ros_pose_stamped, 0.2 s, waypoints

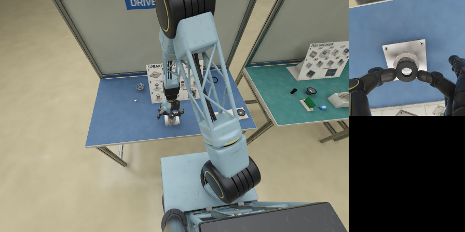R 542 143 61, -2 0 -100, 21 98 0, 39, tips 0 -32 158, 30 95 176, 0 29 160, -30 95 176. Base. Camera 8 195 916, 52 -7 -85, -13 -99 0
pose: {position: {x: 0.5418, y: 0.1434, z: 0.0609}, orientation: {x: -0.107, y: -0.994, z: 0.001, w: 0.009}}
gripper: {position: 0.0387}
thumb: {thumb_x: 0.0000, thumb_y: -0.0325, thumb_z: 0.1584}
index: {index_x: 0.0303, index_y: 0.0949, index_z: 0.1757}
middle: {middle_x: 0.0000, middle_y: 0.0295, middle_z: 0.1602}
ring: {ring_x: -0.0303, ring_y: 0.0954, ring_z: 0.1759}
base: {forward: 0.0000, left: 0.0000, turn_left: 0.000}

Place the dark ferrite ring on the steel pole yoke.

pose: {position: {x: 0.5418, y: 0.1425, z: 0.0557}, orientation: {x: -0.106, y: -0.994, z: 0.000, w: 0.010}}
gripper: {position: 0.0239}
thumb: {thumb_x: 0.0000, thumb_y: -0.0276, thumb_z: 0.1565}
index: {index_x: 0.0303, index_y: 0.0950, index_z: 0.1756}
middle: {middle_x: 0.0000, middle_y: 0.0211, middle_z: 0.1573}
ring: {ring_x: -0.0303, ring_y: 0.0952, ring_z: 0.1759}
base: {forward: 0.0004, left: 0.0000, turn_left: 0.000}
